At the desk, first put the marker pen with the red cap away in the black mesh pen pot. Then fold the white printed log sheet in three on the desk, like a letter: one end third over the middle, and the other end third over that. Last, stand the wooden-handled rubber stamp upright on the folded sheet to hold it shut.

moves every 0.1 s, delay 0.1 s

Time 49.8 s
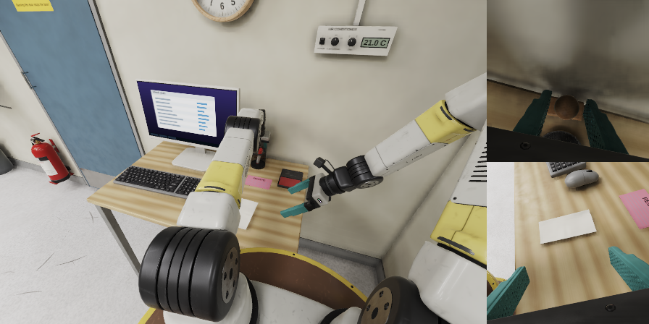C535 R539637381434571526537500593110e604515320 L525657502512589543596500472046e500573388

hold
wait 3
L500498497
hold
hold
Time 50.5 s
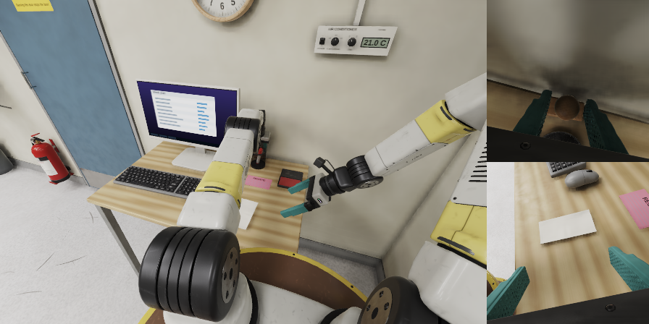C535 R539637381434571526537500593110e604515320 L525657502512589543596500472046e500573388

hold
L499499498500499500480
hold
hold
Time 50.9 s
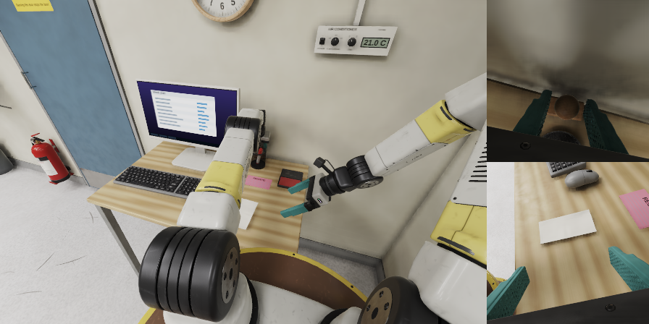C535 R539637381434571526537500593110e604515320 L525657502512589543596500473046e501573388

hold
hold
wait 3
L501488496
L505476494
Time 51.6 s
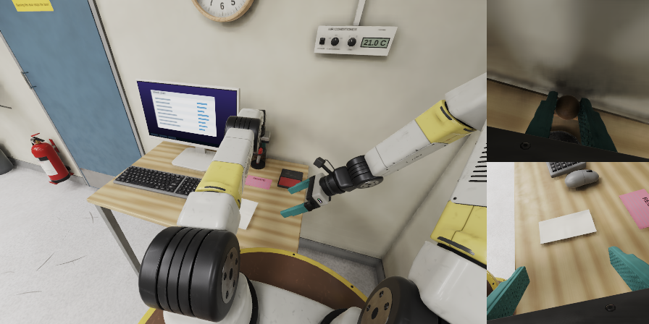C535 R539637381434571526537500593110e604515320 L525657502512589543596500473030e501573388

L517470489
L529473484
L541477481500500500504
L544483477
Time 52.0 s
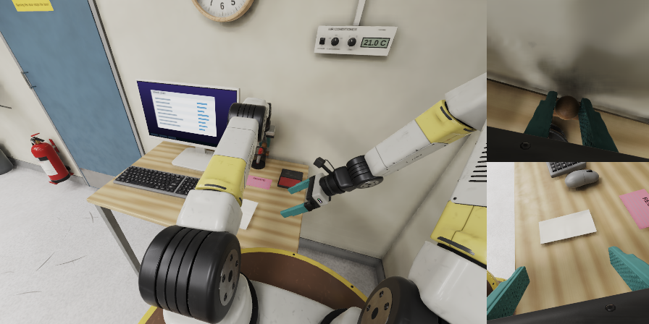C535 R539637381434571526537500593110e604515320 L530648499512589543596500473031e505561385

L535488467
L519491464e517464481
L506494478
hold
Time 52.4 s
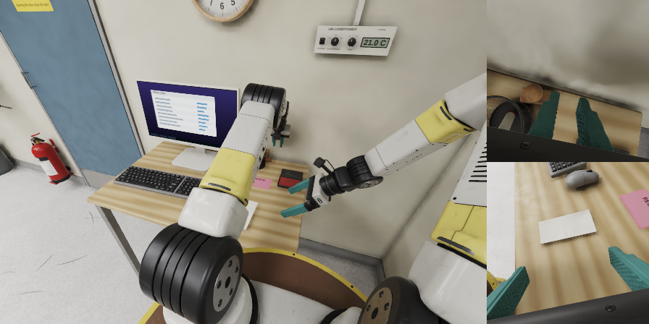C535 R539637381434571526537500593110e603515320 L547641486512589544596500473025e514546378

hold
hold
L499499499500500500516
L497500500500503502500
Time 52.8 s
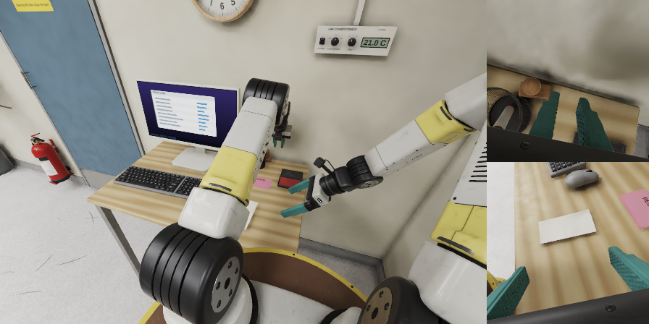C535 R539637381434571526537500593110e603515320 L547640485512589543596500473025e515545377

L495500503500506504500
L492501505500510506500
L490502507500513507500
L488503507499514508500
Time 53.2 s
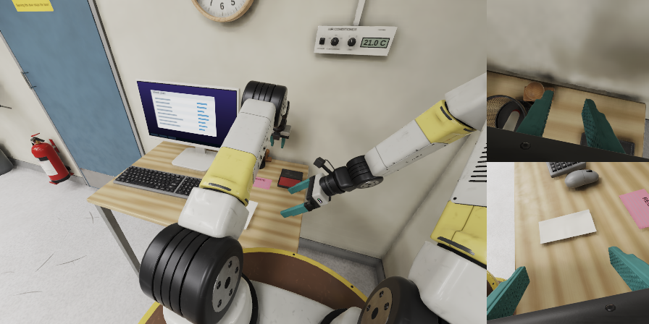C535 R539637381434571526537500593110e603515320 L545641486511590542593505465041e513547378

L488503508499514509500
L489503508500514509500
L488503508500514508500
L488503507499514508500
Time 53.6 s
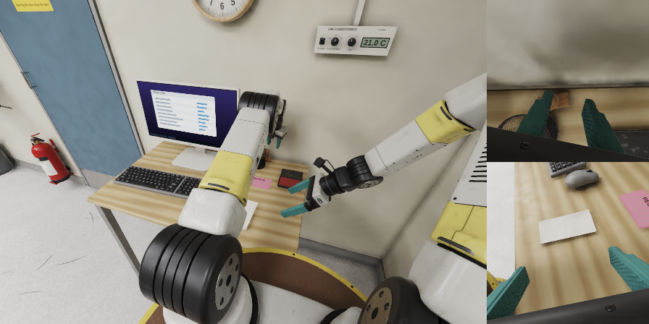C535 R539637381434571526537500593110e603515320 L540642490508592539582516446041e511554382

L488505507500513508500
L491514506500510506500
L493523503500506503500
L495526500
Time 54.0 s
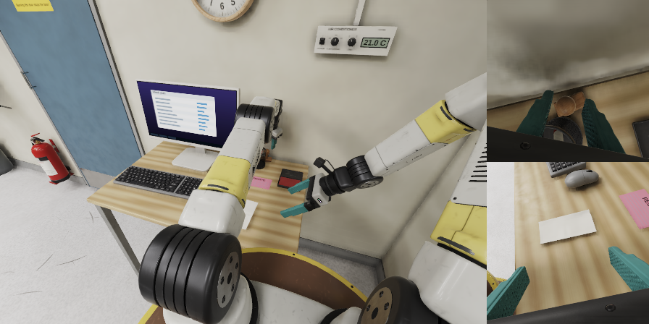C535 R539637381434571526537500593110e604515320 L536646494505593537568524431041e509565385

L497522499
L498517499
L498513499
L498506498
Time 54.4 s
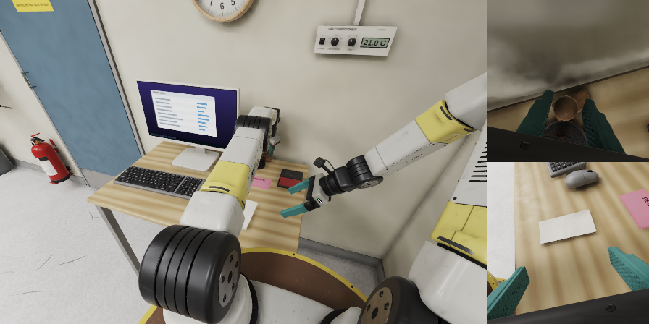C535 R539637381434571526537500593110e603515320 L535656495505593537566525429041e508572386

hold
hold
hold
L500499498500500500483
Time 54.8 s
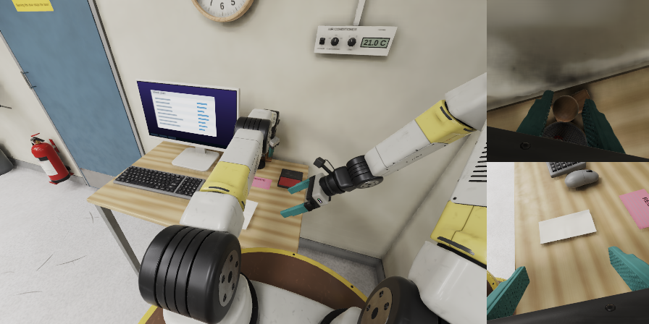C535 R539637381434571526537500593110e604515320 L534658495505593537567525430041e508573387

hold
hold
L499499498
hold
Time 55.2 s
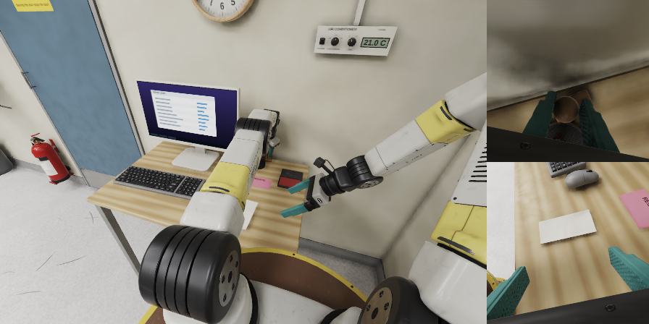C535 R539637381434571526537500593110e603515320 L534658495505593537567525430033e508574387

hold
L499499498500500500495
hold
hold
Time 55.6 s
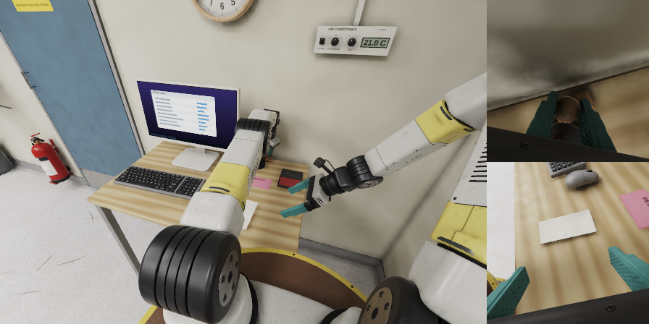C535 R539637381434571526537500593110e603515320 L534658495505593537567525430029e508574387

L504491495
L511482492
L518475487
L521474481
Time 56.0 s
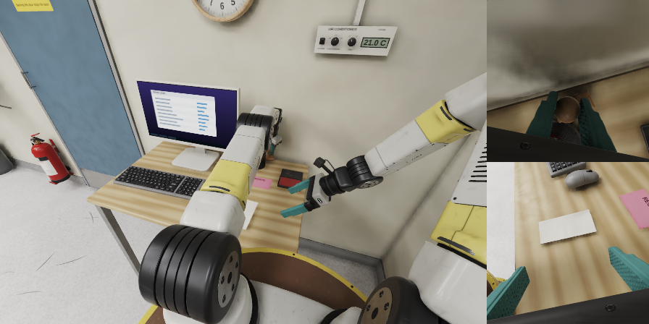C535 R539637381434571526537500593110e604515320 L538654493505593537567525430029e509570386

L521475472
L517478464
L505484456
L492490449
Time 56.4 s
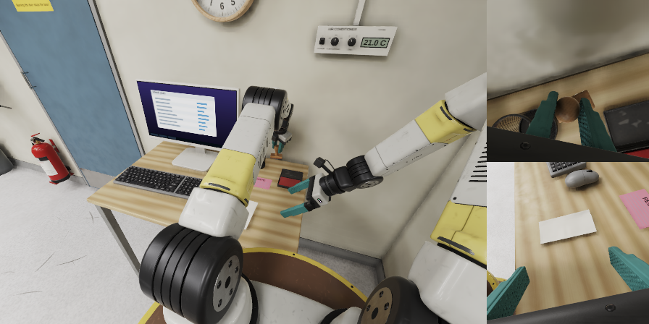C535 R539637381434571526537500593110e603515320 L546644480505593538567525430029e514550379

L484493447499501500500
L481495447499503501500
L478497448499507501500
L475498450499511500500
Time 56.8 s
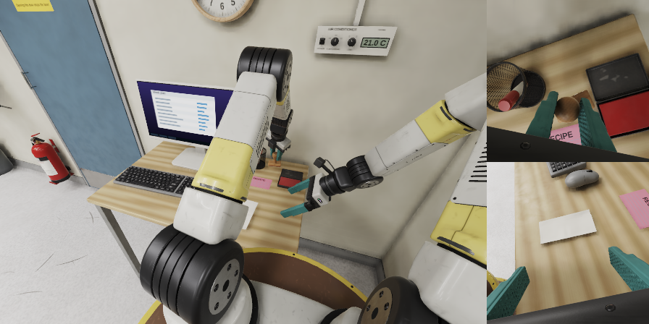C535 R539637381434571526537500593110e603515320 L539641458506592538564526427029e512526367

L473500453499515500500
L472501455499517500500
L472501456499518500500
L471501457499519500500
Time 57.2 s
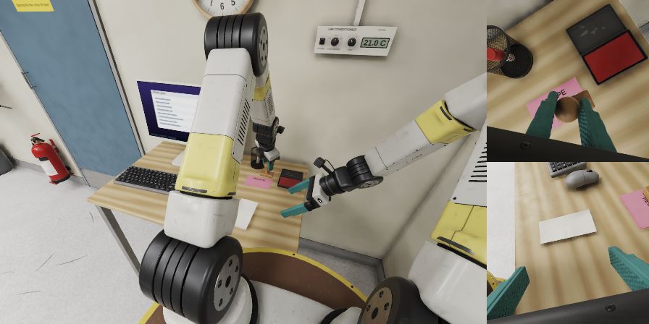C535 R539637381434571526537500593110e604515320 L527641438514593535546525415029e498513360

L471501458499519500500
L472501458500519500500
L472501457500519500500
L472502457499518500500
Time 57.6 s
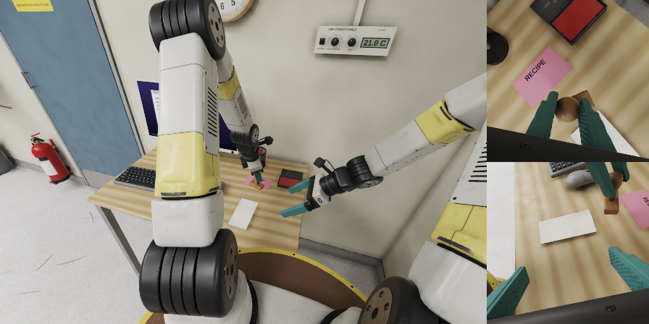C535 R539637381434571526537500593110e604515320 L515642419523593530520526405029e478507355

L473506457499516499500
L476511459499514499500
L483514469500508500500
L491514480500503500500
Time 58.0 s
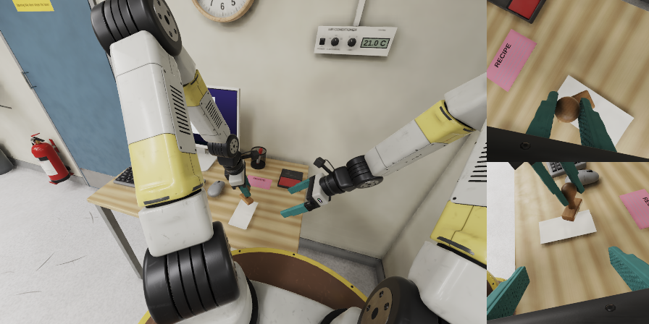C535 R539637381434571526537500593110e604515320 L505645402529593524499525403029e459506350

L497508490
L498502496
hold
hold
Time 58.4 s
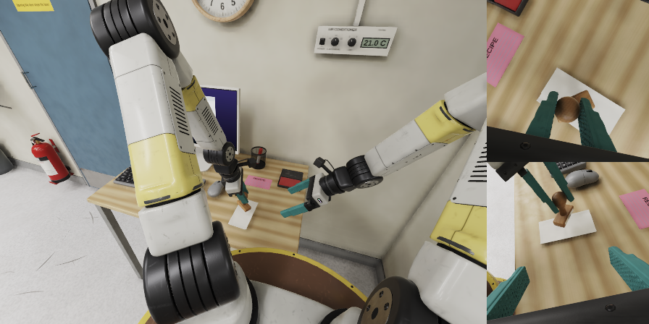C535 R539637381434571526537500593110e604515320 L503649398530593523497525403029e457507351

hold
hold
L501499500
L501500501
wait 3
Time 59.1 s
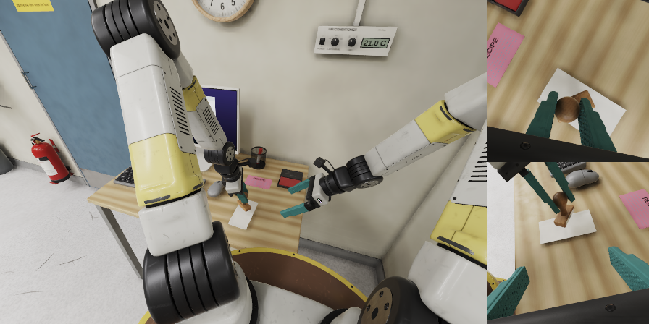C535 R539637381434571526537500593110e604515320 L503649399530593523497525403029e458507352

L500505499
L500512499
L500516499
L500515500
L499513499
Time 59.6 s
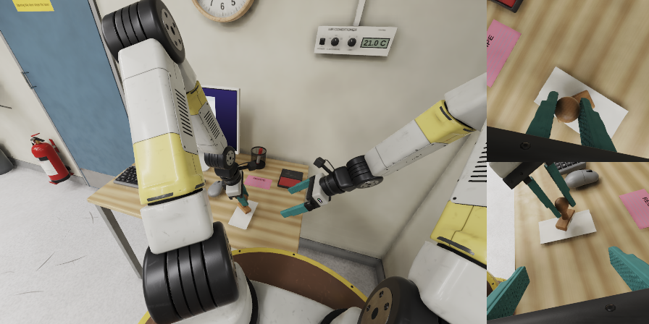C535 R539637381434571526537500593110e604515320 L503653399530593523497525403029e459510355

L499509499500500500531
L500504499
hold
hold
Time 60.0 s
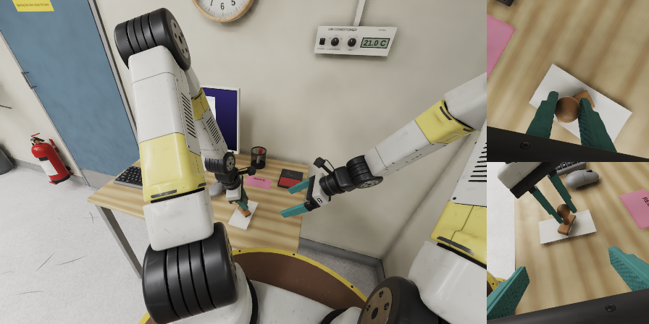C535 R539637381434571526537500593110e604515320 L503658399530593523497525403029e460513359

hold
hold
hold
hold
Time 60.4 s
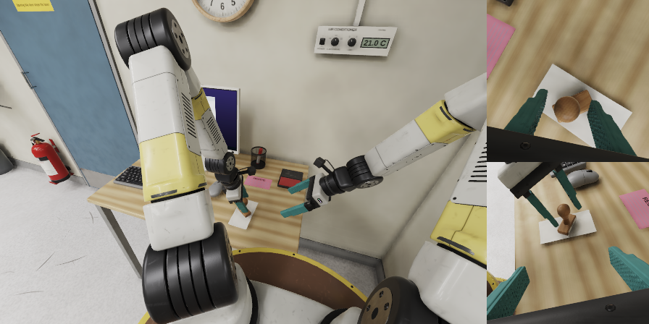C535 R539637381434571526537500593110e604515320 L503658399530593523497525403060e460513359

hold
hold
hold
L497490497
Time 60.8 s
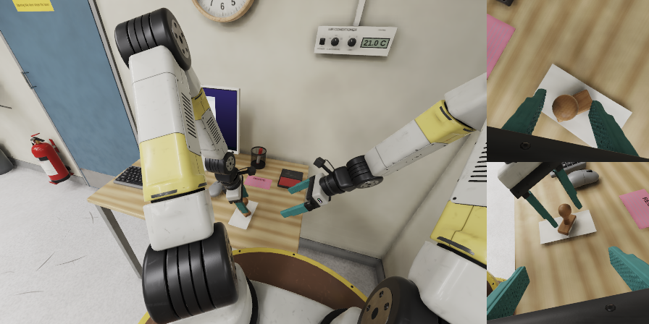C535 R539637381434571526537500593110e604515320 L503658399530593523497525403060e460513359

L494478494
L492465493
L492456492
L493453493
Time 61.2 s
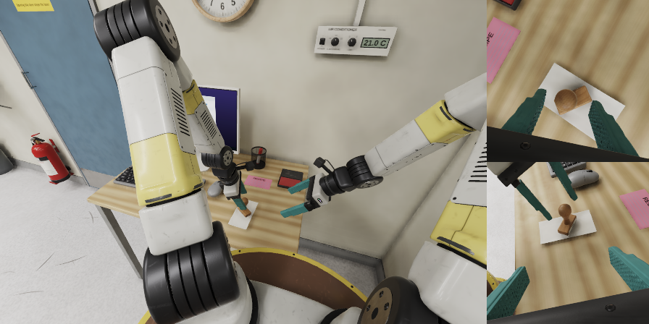C535 R539637381434571526537500593110e604515320 L501649397530593523497525403060e456507350

L495455496
L497466498
L499478498
L500489499
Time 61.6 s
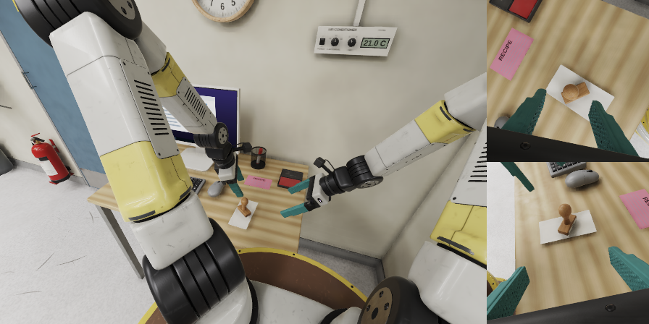C535 R539637381434571526537500593110e604515320 L498631395529593523497525403060e449499333

hold
hold
hold
hold
